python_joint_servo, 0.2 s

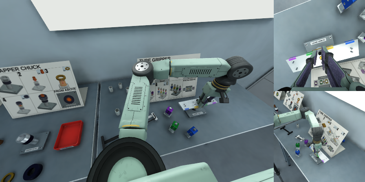R joints 14 96 80 99 82 99 83, 451 -457 94, 0 0 -100, 29 96 0, 13. Torso joints 614. Base. Head -12 48. Camera 233 -17 542, 65 -14 -74, -21 -98 0
arm.servo_j([0.239, 1.682, 1.393, 1.731, 1.430, 1.724, 1.444])
arm.gripper.move(0.013)
torso.move(0.614)
base.move(0.000, 0.000, 0.000)
head.move(-0.211, 0.837)

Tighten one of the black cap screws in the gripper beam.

arm.servo_j([0.234, 1.704, 1.412, 1.731, 1.413, 1.703, 1.046])
head.move(-0.212, 0.836)
